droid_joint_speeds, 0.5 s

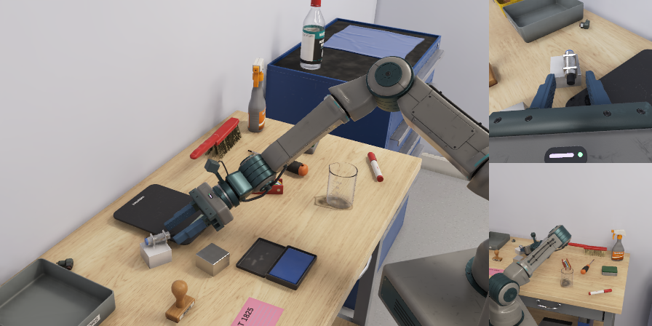R joints -15 67 50 93 75 17 35, 392 604 51, -19 89 -42, 98 21 0, 44. Torso joints 555. Camera -600 745 821, 82 -25 -51, -27 -96 2

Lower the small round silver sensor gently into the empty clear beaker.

[0.00, 0.00, 0.00, 0.00, 0.00, 0.00, 0.00, 0.94, 0.000]
